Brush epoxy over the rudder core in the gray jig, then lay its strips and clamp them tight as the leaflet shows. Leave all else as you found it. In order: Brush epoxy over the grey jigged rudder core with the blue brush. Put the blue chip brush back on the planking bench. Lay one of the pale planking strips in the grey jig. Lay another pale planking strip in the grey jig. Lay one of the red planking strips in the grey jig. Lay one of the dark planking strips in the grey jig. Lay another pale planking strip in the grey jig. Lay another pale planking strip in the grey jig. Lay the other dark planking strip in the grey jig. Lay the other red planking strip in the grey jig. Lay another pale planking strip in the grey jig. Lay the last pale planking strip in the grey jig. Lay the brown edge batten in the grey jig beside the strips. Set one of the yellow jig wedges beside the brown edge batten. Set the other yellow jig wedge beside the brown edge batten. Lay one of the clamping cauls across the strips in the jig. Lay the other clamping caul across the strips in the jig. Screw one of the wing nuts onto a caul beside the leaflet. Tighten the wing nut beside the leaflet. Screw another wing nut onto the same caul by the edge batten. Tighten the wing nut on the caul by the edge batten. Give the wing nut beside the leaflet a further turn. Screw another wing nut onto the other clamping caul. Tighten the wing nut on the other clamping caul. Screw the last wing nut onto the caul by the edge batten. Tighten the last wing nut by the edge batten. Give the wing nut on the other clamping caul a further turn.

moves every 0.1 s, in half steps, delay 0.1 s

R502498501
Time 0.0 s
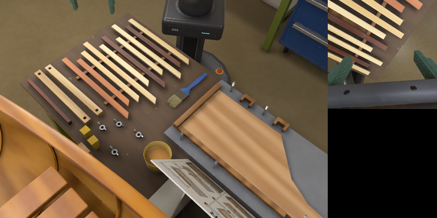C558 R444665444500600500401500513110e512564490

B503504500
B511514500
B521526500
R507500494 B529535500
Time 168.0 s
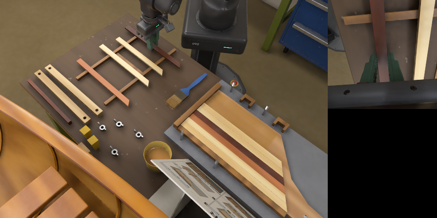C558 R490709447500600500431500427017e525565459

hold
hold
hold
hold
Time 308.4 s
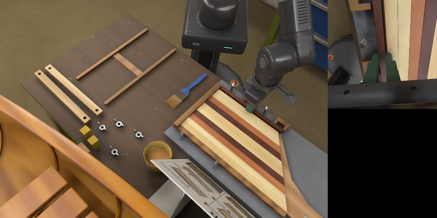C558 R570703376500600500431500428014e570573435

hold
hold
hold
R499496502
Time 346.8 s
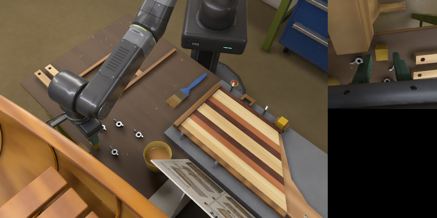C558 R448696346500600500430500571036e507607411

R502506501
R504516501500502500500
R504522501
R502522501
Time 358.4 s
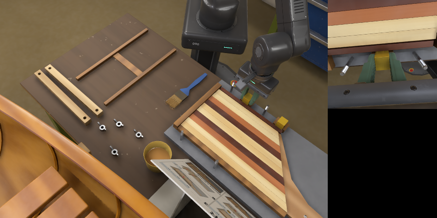C558 R568701383500600500428500569022e569569441

hold
hold
hold
hold
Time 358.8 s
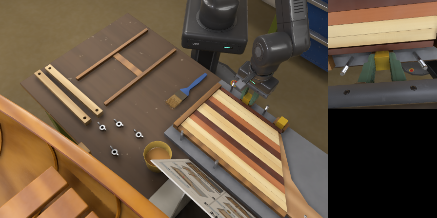C558 R568701383500600500428500569022e569569441

hold
hold
hold
hold
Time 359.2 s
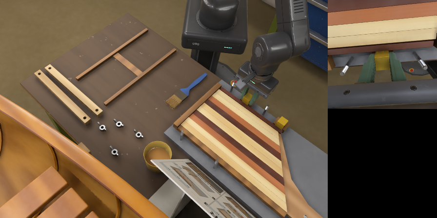C558 R568701383500600500428500569022e568569441

hold
hold
hold
hold
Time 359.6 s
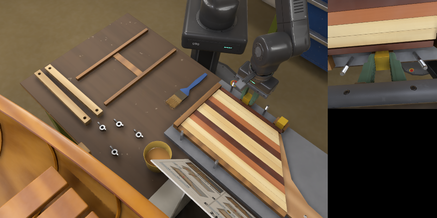C558 R568701383500600500428500569022e568569441

hold
hold
hold
hold
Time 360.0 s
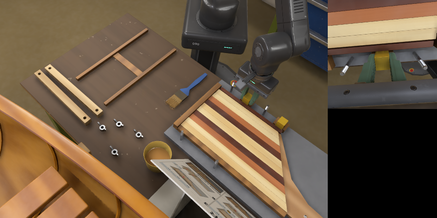C558 R568701383500600500428500569022e568569441

hold
hold
hold
hold
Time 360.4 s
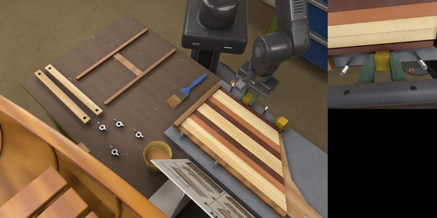C558 R568701383500600500428500569022e568569441

hold
hold
hold
hold
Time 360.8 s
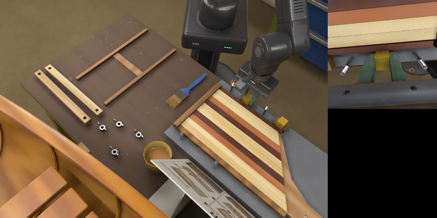C558 R568701383500600500428500569022e568569441

hold
hold
hold
hold
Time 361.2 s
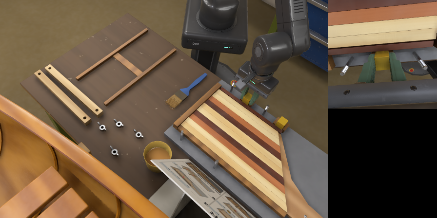C558 R568701383500600500428500569022e568569441

hold
hold
hold
hold
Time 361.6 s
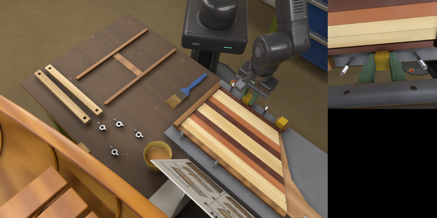C558 R568701383500600500428500569022e568569441

hold
hold
hold
hold
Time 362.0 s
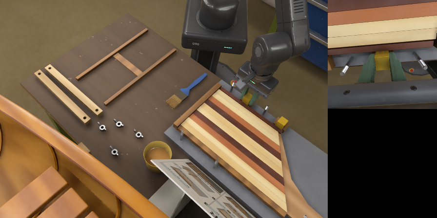C558 R568701383500600500428500569022e568569441

hold
hold
hold
hold
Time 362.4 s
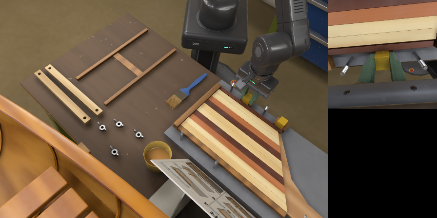C558 R568701383500600500428500569022e568569441

hold
hold
hold
hold
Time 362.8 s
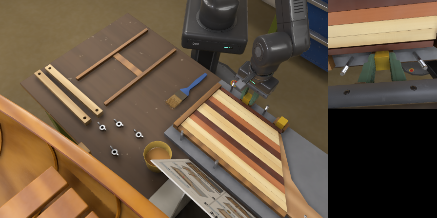C558 R568701383500600500428500569022e568569441

hold
hold
hold
hold
